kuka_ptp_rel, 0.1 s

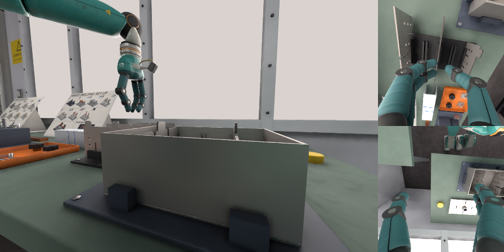R joints 5 134 68 109 -38 104 152, 317 -215 294, 0 0 -100, 0 100 0, 126, tips 0 -75 146, 12 74 147, -12 74 147. L joints 133 76 -90 91 -70 94 -139, 542 269 145, 0 1 -100, -100 2 0, 15, tips 0 17 145, 12 -16 146, -12 -16 146. Torso joints 378. Base. Head 11 4. Camera 184 17 116, 98 19 -8, 19 -98 0

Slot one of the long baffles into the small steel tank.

R: PTP_REL {A1 0.02, A2 -0.07, A3 0.00, A4 0.04, A5 -0.01, A6 0.03, A7 0.00}
L: PTP_REL {A1 -1.28, A2 -0.01, A3 -0.08, A4 -0.13, A5 -0.70, A6 -1.03, A7 -2.06}
L: GRIP(15.5)
